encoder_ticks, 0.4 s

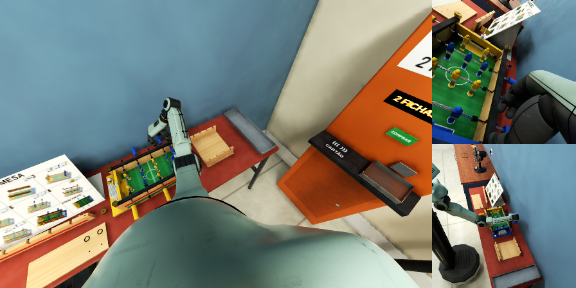R joints 5 44 61 38 -102 -82, 717 74 114, 1 0 -100, 6 100 0, 37, tips 22 29 148, 30 85 150, 8 85 150, -13 49 79. Torso joints 664. Base. Head -23 54. Camera 98 -28 815, 55 -23 -80, -38 -92 0
2099,2548,2740,2482,887,1118,37,22,29,148,30,85,150,8,85,150,-13,49,79,664,0,0,2048,1791,2657

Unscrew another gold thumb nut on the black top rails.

2109,2534,2767,2485,871,1122,46,22,21,149,30,85,150,8,85,150,-13,49,79,664,0,0,2048,1791,2657
